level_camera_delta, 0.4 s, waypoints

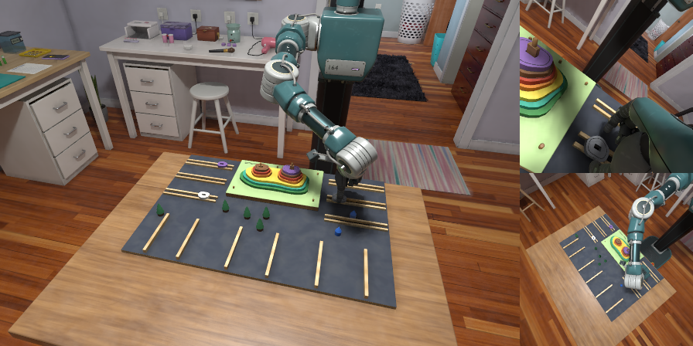R 236 622 735, 0 100 0, 25 0 97, 28, tips 15 17 124, 15 77 125, 6 43 74, -10 40 66, -22 39 60. Camera 667, 0 60 80, 100 0 0

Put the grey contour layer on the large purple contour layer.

R501520500500500500499t500500500i500500500m500500500r500500500l500499500
